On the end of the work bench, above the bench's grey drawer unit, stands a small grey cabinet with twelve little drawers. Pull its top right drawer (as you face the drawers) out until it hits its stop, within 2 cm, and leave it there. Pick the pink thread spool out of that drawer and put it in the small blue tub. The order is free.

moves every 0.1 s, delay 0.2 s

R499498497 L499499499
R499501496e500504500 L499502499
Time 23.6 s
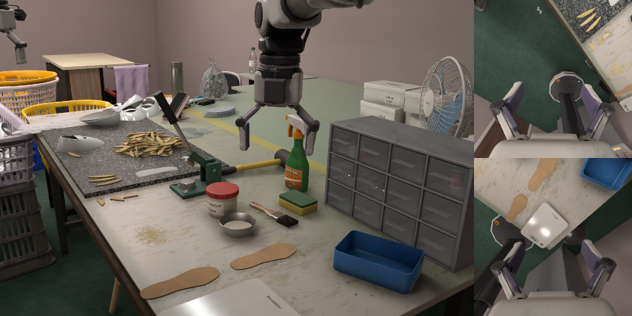C519 R519555426500600500597500477096e528481350 L349533540500600500597500477096e333437475

R499508496e500509500 L499509499e501513502
R499516497e500518500 L498517499e501521502
R499523498e499529499 L498524499e501527502
R499527498e499538497 L499528499e501530502
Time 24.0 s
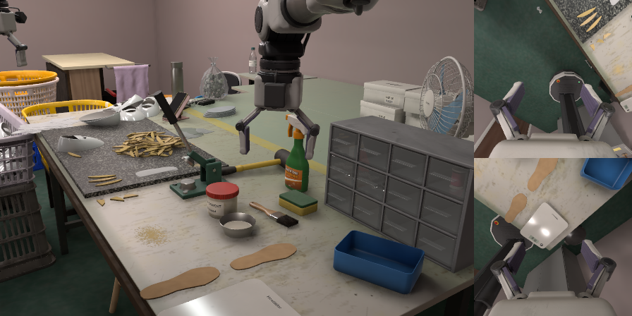C519 R519558425500600500597500477096e528483350 L349536540500600500597500477096e334438475

R499527497e498540497 L499528499e501530503
R499523497e499530499 L499524499e501528502
R499519497e501516501 L498520499e501525501
R499513497e501507503 L498514499e500520500
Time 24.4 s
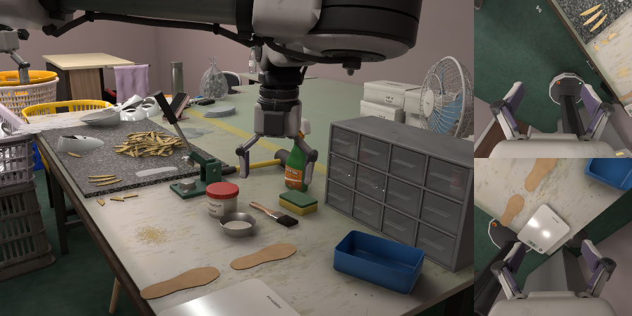C519 R519569425499600500597500477096e528496349 L349547541500600500597500477096e334449475

hold
L499500499
hold
hold
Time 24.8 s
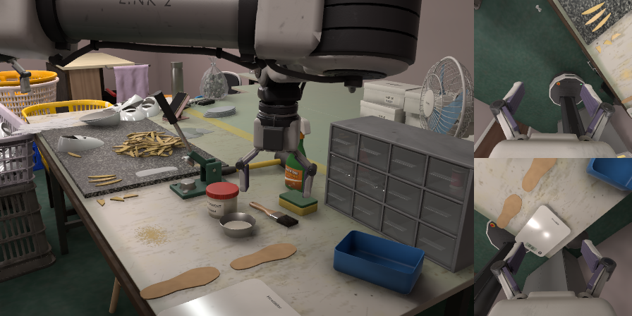C519 R519574426500600500597500477096e528500350 L349552541500600500597500477096e333456475

hold
R506499498500499495497e501457518
R514500501500498490492e501435531
R520501505500497486500e498438539
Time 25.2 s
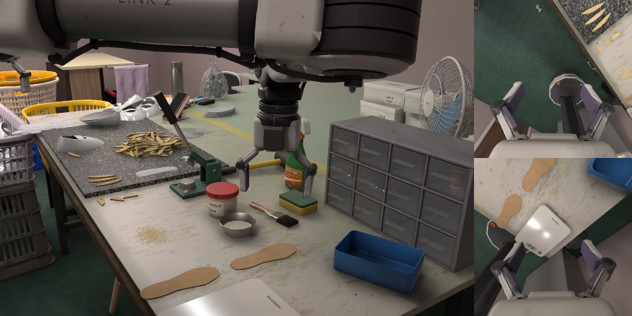C519 R519574425500600500597500477096e528500350 L349552540500600500597500477096e334456475

R525501507500497483496e495457538
R529501507500496481500
R530500507500496481495
R530500507500496481500
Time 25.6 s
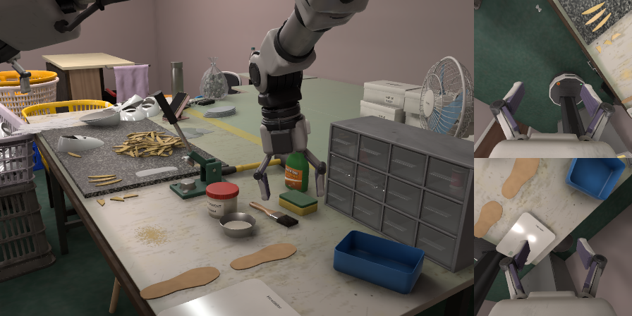C519 R529575428521598499596479481084e528478362 L349552541500600500597500477096e334456475

R529500507500495480496
R529500507500495480500
R529500508500496480495
R529501508500496480500
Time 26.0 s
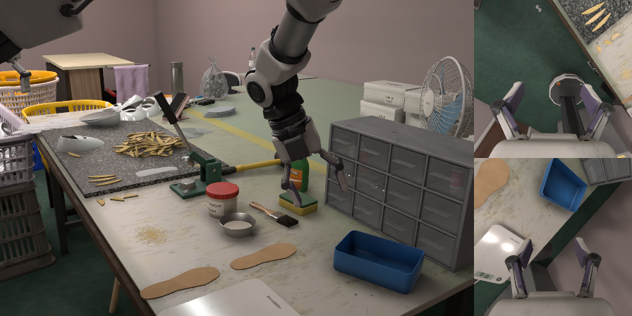C519 R541576432546589502588455487074e525471375 L349552540500600500597500477096e334455475

R529500508499496480496
R529500507499496480500
R529500507500496481495
R529500507500496480500
